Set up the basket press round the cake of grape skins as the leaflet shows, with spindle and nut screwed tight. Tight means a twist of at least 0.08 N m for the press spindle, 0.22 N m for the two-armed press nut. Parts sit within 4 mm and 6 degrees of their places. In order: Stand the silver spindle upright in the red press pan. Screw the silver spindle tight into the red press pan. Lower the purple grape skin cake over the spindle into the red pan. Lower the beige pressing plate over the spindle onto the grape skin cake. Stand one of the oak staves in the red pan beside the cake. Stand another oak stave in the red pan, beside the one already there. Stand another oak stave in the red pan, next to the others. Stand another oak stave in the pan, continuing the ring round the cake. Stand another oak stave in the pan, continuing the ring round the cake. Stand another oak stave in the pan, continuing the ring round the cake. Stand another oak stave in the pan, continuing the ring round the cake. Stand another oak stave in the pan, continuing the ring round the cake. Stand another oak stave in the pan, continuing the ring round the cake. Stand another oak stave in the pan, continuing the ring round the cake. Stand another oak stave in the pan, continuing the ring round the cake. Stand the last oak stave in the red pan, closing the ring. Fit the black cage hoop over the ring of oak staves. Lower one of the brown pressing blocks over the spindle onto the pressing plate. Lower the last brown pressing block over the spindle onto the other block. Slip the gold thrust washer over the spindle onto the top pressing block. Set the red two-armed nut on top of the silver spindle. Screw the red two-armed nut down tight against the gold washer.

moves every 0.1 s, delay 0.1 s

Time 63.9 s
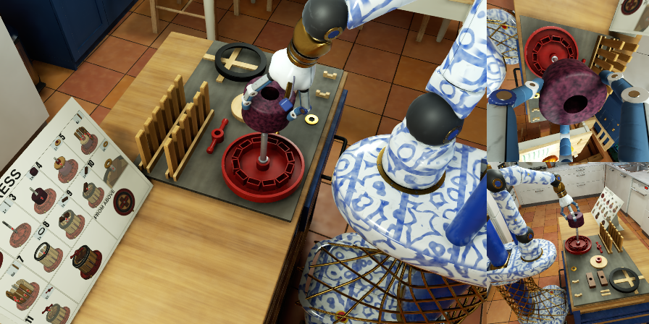C552 R518664424477595521429469563100t500451648i557527648m444525648e610585424

R500518501499500499500
R502526500
R500532500
R500537500
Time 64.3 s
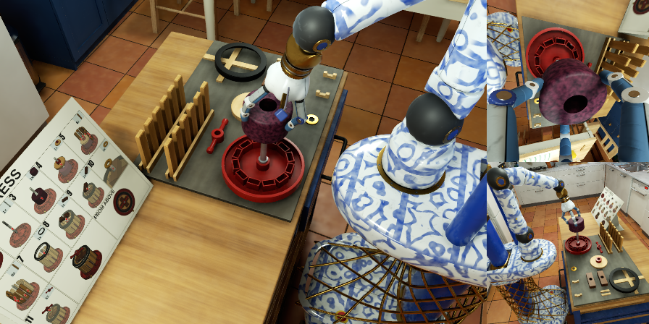C552 R518675424478596520429471564100t500451648i557527648m444525648e606585422

R501540500
R501541500
R501540500
R501533500
